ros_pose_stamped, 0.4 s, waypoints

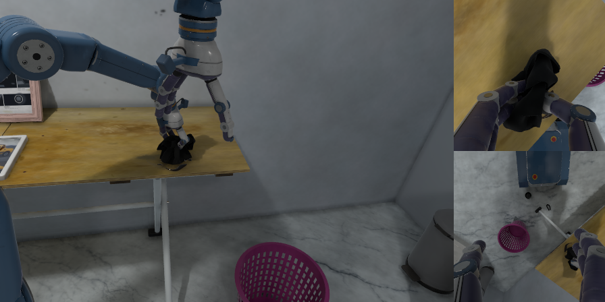R 496 -159 1066, 0 0 -100, 0 100 0, 126, tips 0 -75 146, 12 74 147, -12 74 147. L 745 83 805, 27 -3 -96, -11 -99 0, 3, tips 0 15 142, 12 -6 146, -12 -4 143. Camera 89 -451 1316, 75 40 -53, 52 -85 10
right_pose: {position: {x: 0.4959, y: -0.1594, z: 1.0657}, orientation: {x: -0.002, y: -1.000, z: 0.000, w: 0.001}}
right_gripper: {position: 0.1261}
right_thumb: {thumb_x: 0.0000, thumb_y: -0.0749, thumb_z: 0.1456}
right_index: {index_x: 0.0115, index_y: 0.0736, index_z: 0.1467}
right_middle: {middle_x: -0.0115, middle_y: 0.0736, middle_z: 0.1467}
left_pose: {position: {x: 0.7448, y: 0.0829, z: 0.8053}, orientation: {x: 0.989, y: -0.055, z: 0.137, w: 0.010}}
left_gripper: {position: 0.0033}
left_thumb: {thumb_x: 0.0000, thumb_y: 0.0153, thumb_z: 0.1424}
left_index: {index_x: 0.0115, index_y: -0.0058, index_z: 0.1457}
left_middle: {middle_x: -0.0115, middle_y: -0.0045, middle_z: 0.1425}

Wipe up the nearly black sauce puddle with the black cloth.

right_pose: {position: {x: 0.4958, y: -0.1595, z: 1.0657}, orientation: {x: -0.001, y: -1.000, z: 0.000, w: 0.000}}
left_pose: {position: {x: 0.7357, y: 0.0730, z: 0.8263}, orientation: {x: 0.988, y: -0.072, z: 0.137, w: 0.010}}
left_gripper: {position: 0.0000}
left_thumb: {thumb_x: 0.0000, thumb_y: -0.0115, thumb_z: 0.1274}
left_index: {index_x: 0.0115, index_y: 0.0204, index_z: 0.1305}
left_middle: {middle_x: -0.0115, middle_y: 0.0110, middle_z: 0.1339}
